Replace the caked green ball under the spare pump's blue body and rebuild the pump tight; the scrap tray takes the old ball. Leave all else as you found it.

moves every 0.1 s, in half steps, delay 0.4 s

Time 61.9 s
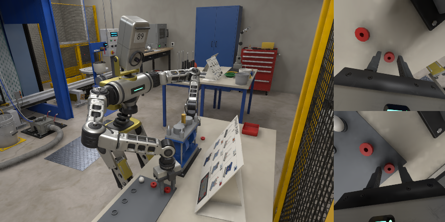C523 R498675431500600500587500549045e429601426 L539677554500600500400500492045e547589617

R495452504500508500500 L495366497500516500500
R492456504500516500500e488476497 L494362498500536500500e482448519
R489454502500526500500 L497360505502558501500
R487452501500536500500 L496360495502576501500
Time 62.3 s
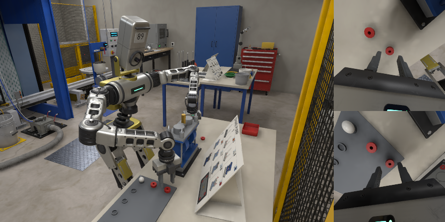C523 R498664431500600500588500548045e427597425 L539659554501600500400501494045e545583622

R488454504500542500500 L490366472502590501500
R487452501500546500500 L483382438502600501500
R488450499500546500500 L476406407502602501500e519438400
R488450499500546500500 L468438385502604501500e519446378
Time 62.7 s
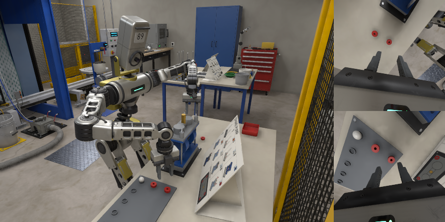C523 R496655431500600500594500535045e425593424 L538633554501600500403501525045e542575626

R488450504502548501500 L461468375500604500500e514466367
R488450504502546501500 L457490373500602500500e509486364
R491450503500544500500 L461496371499598502500e499496365
R491452503500540500500 L464498373499588502500
